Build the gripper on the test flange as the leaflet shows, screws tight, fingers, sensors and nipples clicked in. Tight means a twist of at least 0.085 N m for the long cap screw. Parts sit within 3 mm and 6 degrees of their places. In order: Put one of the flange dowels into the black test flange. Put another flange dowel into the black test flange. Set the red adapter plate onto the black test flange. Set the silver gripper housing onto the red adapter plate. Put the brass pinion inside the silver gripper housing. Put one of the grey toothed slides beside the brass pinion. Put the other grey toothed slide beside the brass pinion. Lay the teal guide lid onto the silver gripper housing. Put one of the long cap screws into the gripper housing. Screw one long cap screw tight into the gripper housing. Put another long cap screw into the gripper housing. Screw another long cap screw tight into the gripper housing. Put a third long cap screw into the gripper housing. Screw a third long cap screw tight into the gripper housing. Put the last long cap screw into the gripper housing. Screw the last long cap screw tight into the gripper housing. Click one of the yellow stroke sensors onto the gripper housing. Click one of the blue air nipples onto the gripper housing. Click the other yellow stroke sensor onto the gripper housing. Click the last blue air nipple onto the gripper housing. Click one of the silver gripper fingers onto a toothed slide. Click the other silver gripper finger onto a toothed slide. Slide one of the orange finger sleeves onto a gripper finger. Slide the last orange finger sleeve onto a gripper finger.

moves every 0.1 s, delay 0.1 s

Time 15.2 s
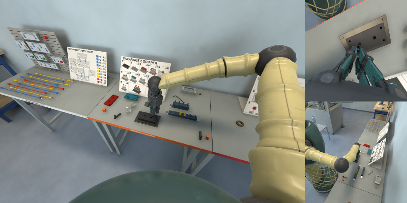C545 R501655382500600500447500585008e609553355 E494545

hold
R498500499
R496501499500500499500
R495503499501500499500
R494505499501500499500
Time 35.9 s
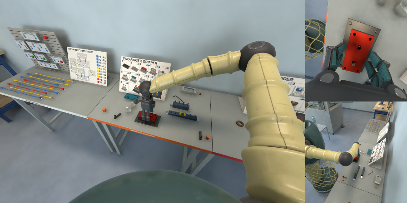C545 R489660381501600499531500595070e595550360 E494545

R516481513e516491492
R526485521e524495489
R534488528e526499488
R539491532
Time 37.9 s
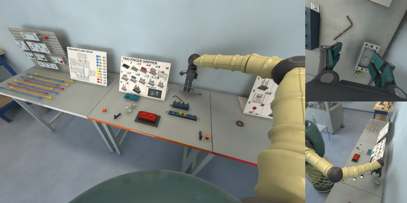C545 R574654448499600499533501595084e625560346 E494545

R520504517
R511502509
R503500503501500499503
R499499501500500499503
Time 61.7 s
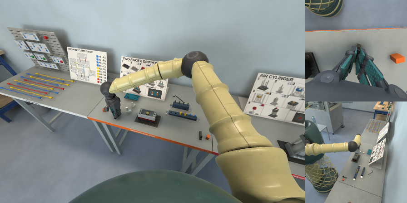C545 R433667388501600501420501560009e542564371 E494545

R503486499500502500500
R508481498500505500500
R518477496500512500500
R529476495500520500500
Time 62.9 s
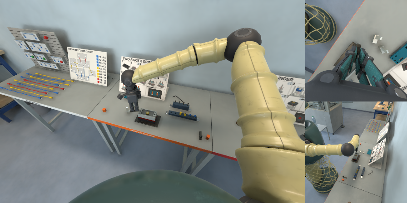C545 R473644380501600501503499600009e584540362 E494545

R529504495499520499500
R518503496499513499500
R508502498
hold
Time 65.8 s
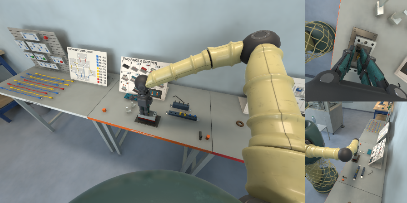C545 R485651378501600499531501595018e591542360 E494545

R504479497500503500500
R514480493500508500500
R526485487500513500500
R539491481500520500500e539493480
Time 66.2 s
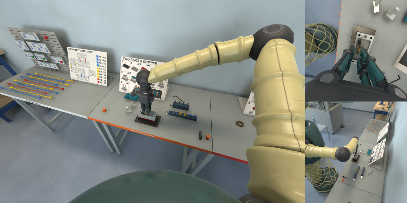C545 R491641375501600499542500591018e599536355 E494545

R547497477500525500500e546497476
R550500476500526500500e548498473
R550502475500526500500e547500471
R550503475500527500500e548502468
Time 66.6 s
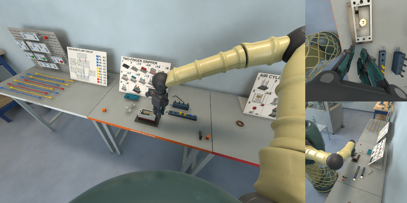C545 R512641364500600500573500568018e620535343 E494545

R550505475499527499500e548506466
R550508475499526499500
R550510476499526499500
R550511476500527499500
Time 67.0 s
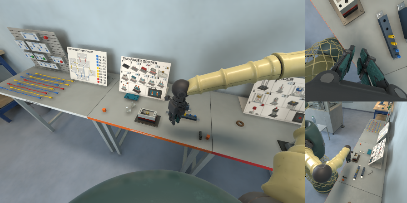C545 R534644352499600500594501533018e641539326 E494545

R550513475500526499500
R549515476500526499500e547529449
R548517477499526499500
R546517477499524499500
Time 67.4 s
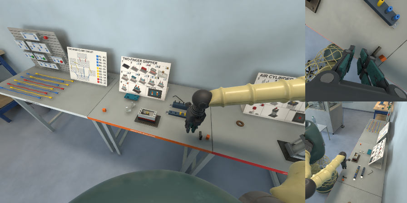C545 R555650342499600500600501494018e661551303 E494545

R540515480500521499500
R528512486500515499500
R517508492500509499500
hold
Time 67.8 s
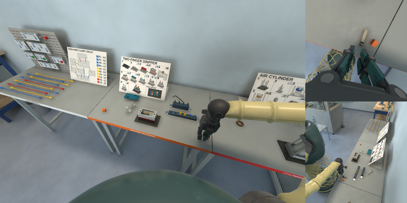C545 R568655335499600500595501470018e672563284 E494545

hold
R500500500
hold
R500501500
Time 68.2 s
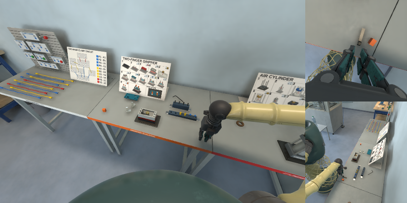C545 R569656335500600500595500470018e672563283 E494545

R501504502
R502509504500499499500
R503515506500498499500
R503519506500498499500
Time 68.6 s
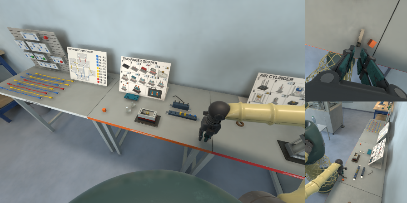C545 R570659336501600500596499471018e671563285 E494545

R501518503
R500514501
R500508500
R500504500
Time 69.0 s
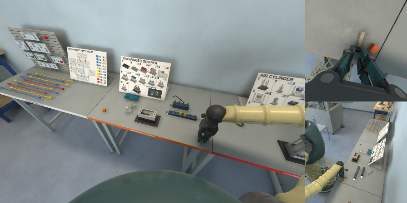C545 R571666337501600500596499472018e670563289 E494545

hold
R499500500
R499499499500500500482
hold
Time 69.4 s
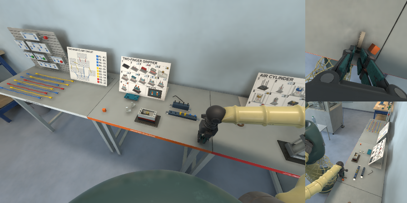C545 R571667337501600500596499472018e670563289 E494545

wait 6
R499499500
hold
hold
R499496500
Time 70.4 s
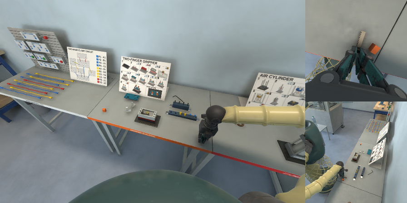C545 R570667337501600500596499472009e670563289 E494545

R499491501
R496485502500498500500
R491480504500494499500
R480478511500488499500
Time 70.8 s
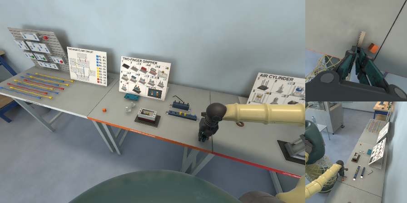C545 R569661338501600500597499476009e669561290 E494545

R469479518499482500500e477475540
R462481523499477500500
R458482525500474501500
R456483526500473501500
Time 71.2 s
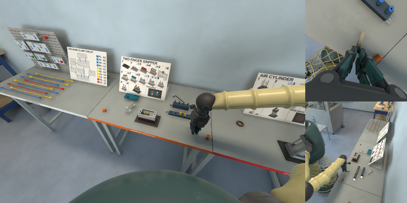C545 R553652348502600500600498509009e656548310 E494545

R455485526500473501500
R455487527500472501500
R455488528500472501500e459487538
R456489528500472501500e459491535
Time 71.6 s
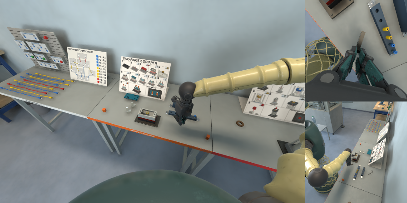C545 R534646360502600499587499550009e638538330 E494545

R456491527500471501500e459492532
R455492527501471501500e459494530
R455495527501472500500e459498529
R457499526500474500500
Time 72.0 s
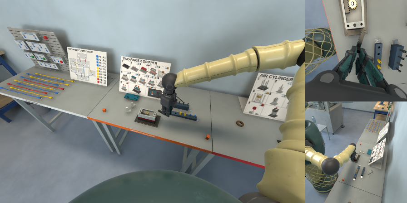C545 R514643373502600500557499582009e619536344 E494545

R462503524500476501500
R472505518501482501500
R483504511501489501500
R493502505501494501500
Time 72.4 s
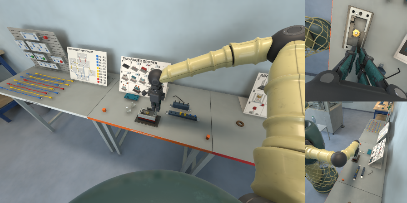C545 R502645381502600500532500595009e606537352 E494545

hold
R500500500500500500500
hold
hold
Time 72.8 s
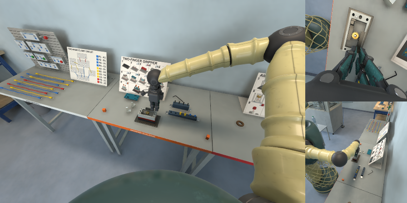C545 R501645381501600500531500595009e606538352 E494545

R500501499
R500503499
R500506500499500501500
R499507500
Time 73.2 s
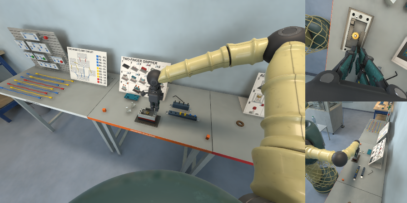C545 R501646381501600500531500595009e605538353 E494545

R500507499
R500507499
R500508500
R500508500
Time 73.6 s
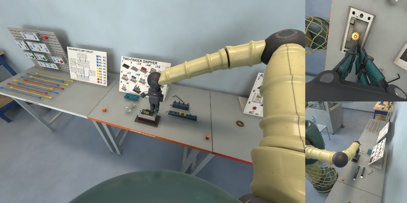C545 R501650381501600499531501595009e605540354 E494545

R499505500
R499503500
hold
hold
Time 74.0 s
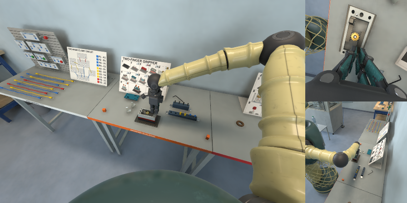C545 R501651381500600500531500595009e605541354 E494545

R500500499
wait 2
R499500499499501500514
R499500499499501500509
hold
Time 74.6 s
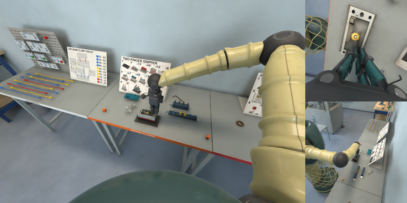C545 R501651381500600499531501595014e605541354 E494545

R500499500
hold
R500496500
R500492500
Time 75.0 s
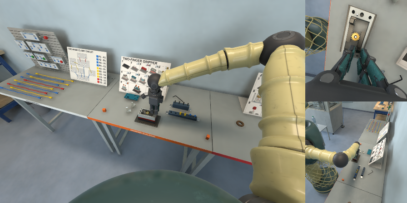C545 R501651381500600499532501595018e605541354 E494545

R499485500
R498481501500499500503
R494481507
R487485514500500500510
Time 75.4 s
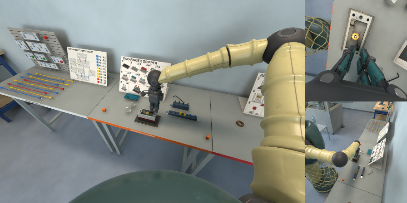C545 R500644382500600499531501595021e605537353 E494545

R478492525
R471499533501500499507e470505515
R467504537e464511518
R465507539501500500507e462513517
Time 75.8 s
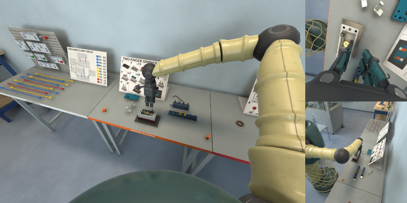C545 R490642394501600499531501595036e593540359 E494545

R466509539
R466511539501501501507
R466514538
R467516538501500500507
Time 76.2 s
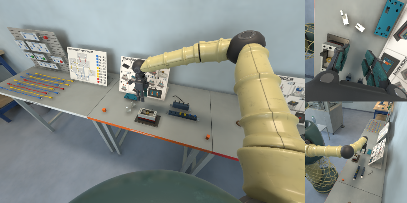C545 R475646411500600499532501595050e575547366 E494545

R468518538
R468519537502500500505
R470520535
R473519531
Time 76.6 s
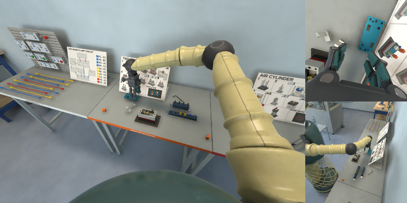C545 R462654428501600499531501595063e555557370 E494545

R480515523
R487510514
R494504506
R499502502501500501506
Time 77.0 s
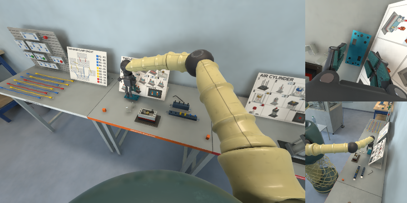C545 R454659436501600499531500595063e546563371 E494545

hold
hold
R500499499501500500496
hold
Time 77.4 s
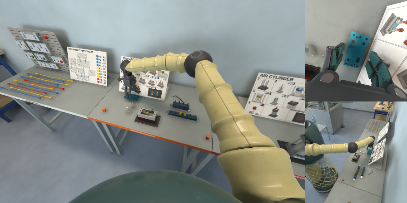C545 R454660437500600500531500595069e546563371 E494545

hold
hold
hold
hold
R500503500
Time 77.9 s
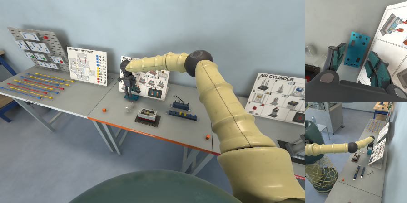C545 R454660437500600501531499595065e547563371 E494545

R500507500
R501511499499500499500
R501514499499499499500
R500514500
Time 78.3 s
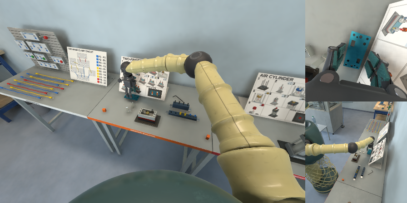C545 R454663437501600500531500595065e546566371 E494545

R500512500
R500508499
R500504499
hold
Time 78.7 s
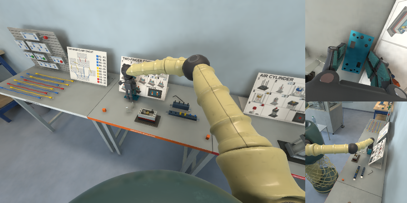C545 R454668437501600500531500595065e545568371 E494545

R500500500500500500481
hold
hold
hold
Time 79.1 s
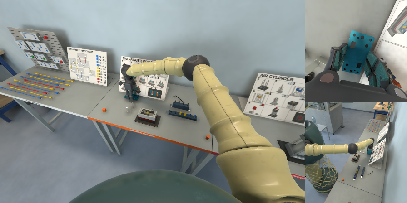C545 R454668437501600500531500595057e545568371 E494545

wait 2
R500496499
R500492499
R502485497
R505479492
